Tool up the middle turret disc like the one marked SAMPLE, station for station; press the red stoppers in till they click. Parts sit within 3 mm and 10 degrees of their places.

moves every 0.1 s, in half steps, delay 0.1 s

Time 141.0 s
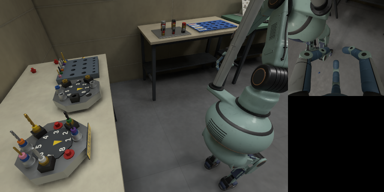C539 R631643486457575450474543587040t500472647i524514647m476514646e661533457

R502542501e505542498
R500542500e507542499
R501544498e506544501
R503542499e507542499
R502542501e509544500
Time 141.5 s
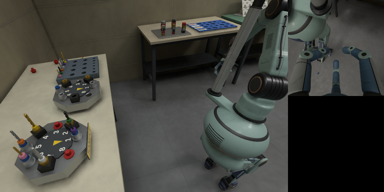C539 R631654486457575450474543587040t500472647i524514647m476514646e663545457

R500542500e509544500
R500542500e509544500
R500540500e510542498
R502542501e509544500
R502542501e509544500
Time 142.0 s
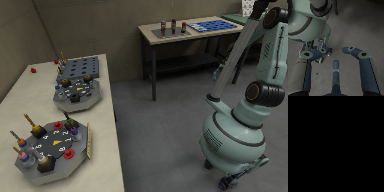C539 R632666486457575450474543587040t500472647i524514647m476514646e665556457

R500540500e509542500
R498542499e509540500
R498540499e506538501
R500536500e506534501
R500528500e503530499
